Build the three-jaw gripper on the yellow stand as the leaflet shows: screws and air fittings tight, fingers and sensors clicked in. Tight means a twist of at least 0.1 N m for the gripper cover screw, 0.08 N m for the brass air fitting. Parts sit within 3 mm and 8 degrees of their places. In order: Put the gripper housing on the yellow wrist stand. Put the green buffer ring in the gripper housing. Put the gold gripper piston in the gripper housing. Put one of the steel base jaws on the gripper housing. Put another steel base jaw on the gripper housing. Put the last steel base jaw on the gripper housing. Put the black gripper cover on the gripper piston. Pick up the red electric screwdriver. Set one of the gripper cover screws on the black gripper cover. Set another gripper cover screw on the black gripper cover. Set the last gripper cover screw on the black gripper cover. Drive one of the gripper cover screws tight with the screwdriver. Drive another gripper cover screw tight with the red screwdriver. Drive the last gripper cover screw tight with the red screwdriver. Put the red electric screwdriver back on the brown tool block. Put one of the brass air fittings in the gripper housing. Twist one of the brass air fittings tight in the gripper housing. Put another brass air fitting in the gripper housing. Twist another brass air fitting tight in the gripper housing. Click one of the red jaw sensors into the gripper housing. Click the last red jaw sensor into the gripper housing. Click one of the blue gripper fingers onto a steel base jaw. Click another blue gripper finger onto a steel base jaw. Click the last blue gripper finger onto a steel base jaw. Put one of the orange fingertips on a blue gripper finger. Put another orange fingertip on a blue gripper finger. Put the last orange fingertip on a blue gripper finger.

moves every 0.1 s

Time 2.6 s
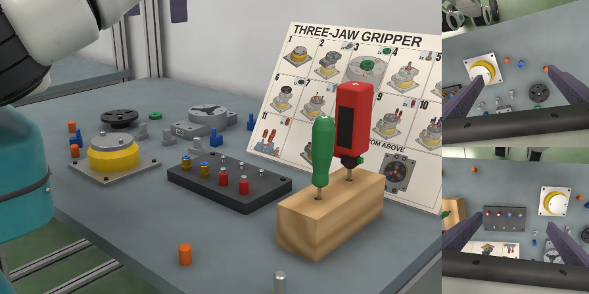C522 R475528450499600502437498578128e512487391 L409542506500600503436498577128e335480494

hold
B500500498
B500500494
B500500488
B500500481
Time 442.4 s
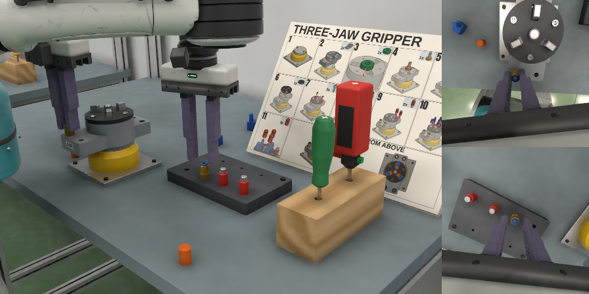C522 R492593458498600500410498544031e503516385 L427580474501600499583499444016e409530546

L500500500500513500500
L500500500500513500500
L500500500500513500500
L500500500500513500500
L499500500500513500500
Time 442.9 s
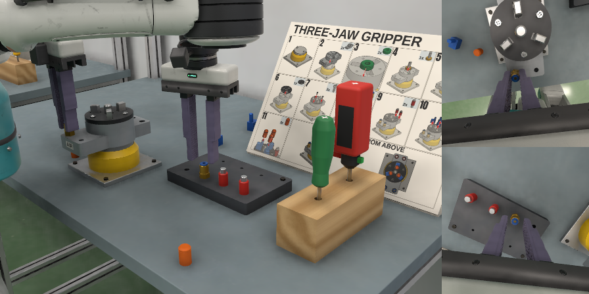C522 R492593458498600500410498544031e503516385 L427580474500600499567499426016e409530546

L499500500500513500500
L500500500500513501500
L500500500500495500500
hold
hold
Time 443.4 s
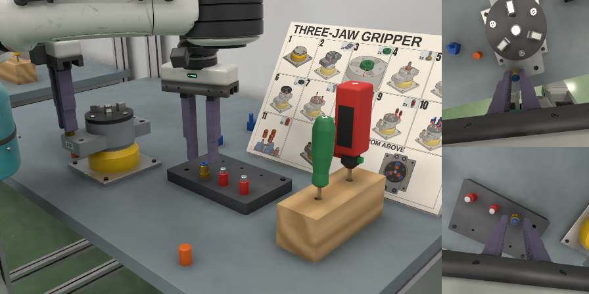C522 R492593458498600500410498544031e503516385 L427580474501600498563498422016e409530546

hold
hold
L500500500500500500515
L500500500500500500510
hold
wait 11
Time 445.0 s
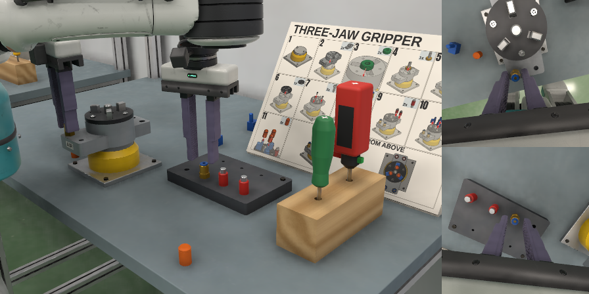C522 R492593458498600500410498544031e503516385 L427580474501600498563498422026e409530546

L500500500500493500500
L500500500500481500500
L500500500500472500500
L500500500500469499500
L500500500500469499500
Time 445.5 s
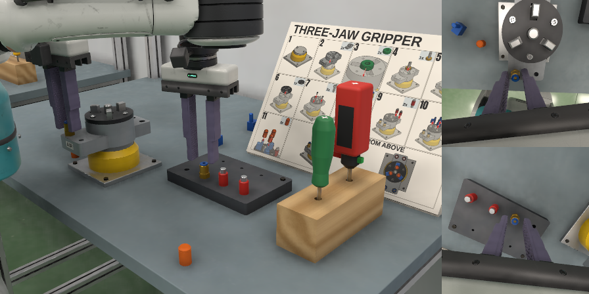C522 R492593458498600500410498544031e503516385 L427580474502600499587498450026e409530546

L500500500500470500500
L501500501500477500500
L501500501500489500500
hold
hold
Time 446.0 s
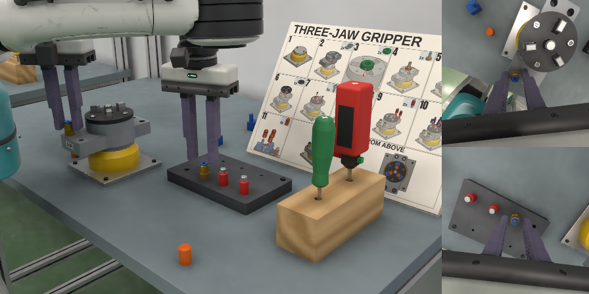C522 R492593458498600500410498544031e503516385 L428580475502600499598498481026e409530546

hold
hold
hold
hold
L499500500500500500474
hold
L500500500
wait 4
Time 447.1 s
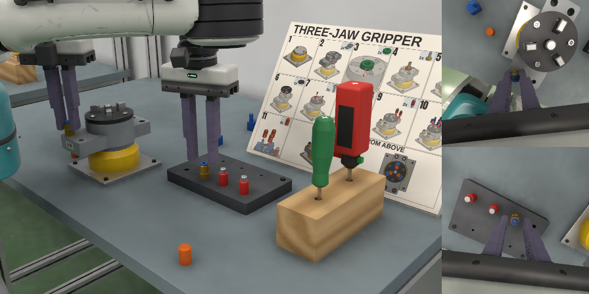C522 R492593458498600500410498544031e503516385 L427580475502600499598498480016e409530546

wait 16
L500500500500502500500
L500500500500506500500
L500500500500510500500
L500500500500511500500
L500500500500511500500
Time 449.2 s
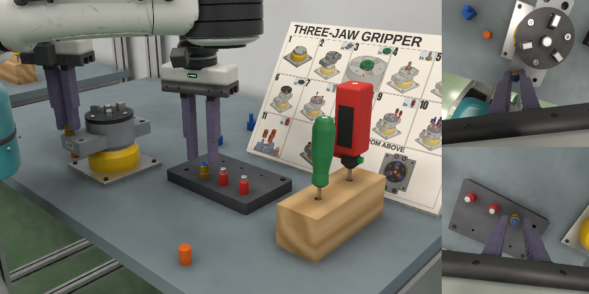C522 R492593458498600500410498544031e503516385 L427580475502600499595498469016e409530546

L500500500500511500500
L500500500500510500500
L500500500500507500500
L500500500500505500500
L500500500500500500500
